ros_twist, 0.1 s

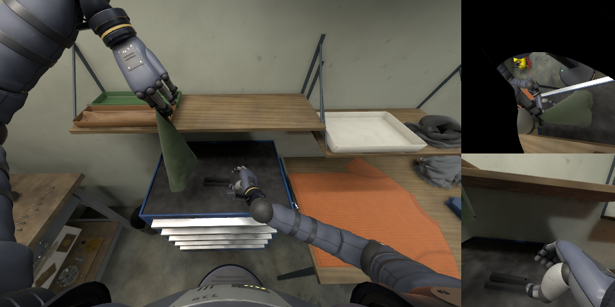R 482 -11 1079, 41 49 -77, 91 -24 33, 47, tips 15 16 125, 21 78 125, 4 78 125, -13 78 122, -27 80 110. L 473 173 1432, 36 -13 -92, 83 49 26, 0, tips 11 -42 125, 20 -50 125, 5 -52 126, -13 -47 122, -27 -49 109. Base. Head 0 49. Camera 129 0 1645, 66 0 -75, 0 -100 0

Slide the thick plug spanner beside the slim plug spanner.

right_twist: {linear: {x: -0.035, y: 0.020, z: 0.049}, angular: {x: 0.43, y: -0.29, z: -0.11}}
right_gripper: {position: 0.046}
right_thumb: {thumb_x: 0.000, thumb_y: 0.000, thumb_z: 0.000}
right_index: {index_x: 0.000, index_y: 0.000, index_z: 0.000}
right_middle: {middle_x: 0.000, middle_y: 0.000, middle_z: 0.000}
right_ring: {ring_x: 0.000, ring_y: 0.000, ring_z: 0.000}
right_little: {little_x: 0.000, little_y: 0.000, little_z: 0.000}
left_twist: {linear: {x: 0.000, y: 0.000, z: 0.000}, angular: {x: 0.00, y: 0.00, z: 0.00}}
left_gripper: {position: 0.000}
left_thumb: {thumb_x: 0.000, thumb_y: 0.000, thumb_z: 0.000}
left_index: {index_x: 0.000, index_y: 0.000, index_z: 0.000}
left_middle: {middle_x: 0.000, middle_y: 0.000, middle_z: 0.000}
left_ring: {ring_x: 0.000, ring_y: 0.000, ring_z: 0.000}
left_little: {little_x: 0.000, little_y: 0.000, little_z: 0.000}
cmd_vel: {linear: {x: 0.000, y: 0.000}, angular: {z: 0.00}}
head: {pan: 0.00, tilt: 0.00}
